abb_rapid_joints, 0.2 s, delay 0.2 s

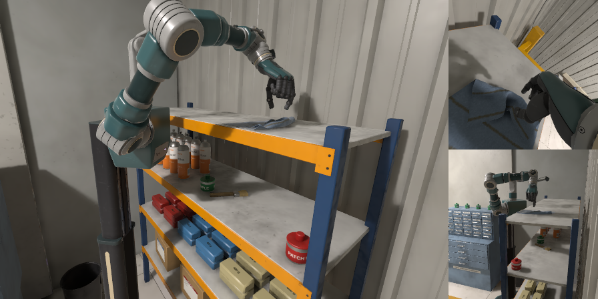R joints 142 21 -110 89 100 -96 93, 531 -42 1471, 2 2 -100, 82 -57 0, 22, tips 15 21 124, 15 73 125, 7 44 74, -10 40 66, -22 39 59. Torso joints 874. Camera 427 -751 1490, -9 97 -24, 99 10 3
MoveAbsJ [142.3,20.9,-109.5,88.7,100.3,-95.5,92.8], vmax, fine, tool0;
g_MoveTo 22.2;
Set_thumb [15.0,21.1,124.2];
Set_index [15.1,72.9,125.3];
Set_middle [6.5,43.6,74.2];
Set_ring [-10.2,40.2,65.7];
Set_little [-21.5,39.0,59.5];
Set_torso [873.6];

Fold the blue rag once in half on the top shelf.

MoveAbsJ [141.2,26.8,-104.3,96.0,98.8,-88.7,82.6], vmax, fine, tool0;
g_MoveTo 28.0;
Set_thumb [15.0,17.2,124.2];
Set_index [15.2,76.0,125.3];
Set_middle [6.5,43.6,74.3];
Set_ring [-10.3,40.3,65.0];
Set_little [-21.3,39.0,59.6];
